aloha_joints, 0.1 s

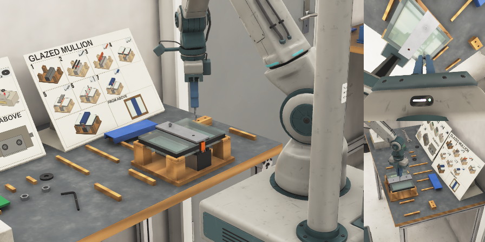R joints -24 28 -43 114 25 47 -80, 498 -86 1018, 0 -1 -100, 73 -68 1, 8. Torso joints 580. Base. Camera -608 947 1558, 70 -62 -36, -67 -74 -3
[-0.418, 0.488, -0.752, 1.994, 0.431, 0.825, -1.399, 0.07, 0.580, 0.000, 0.000, 0.000]

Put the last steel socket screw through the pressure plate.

[-0.476, 0.411, -0.719, 2.092, 0.366, 0.774, -1.476, 0.00, 0.580, 0.000, 0.000, 0.000]
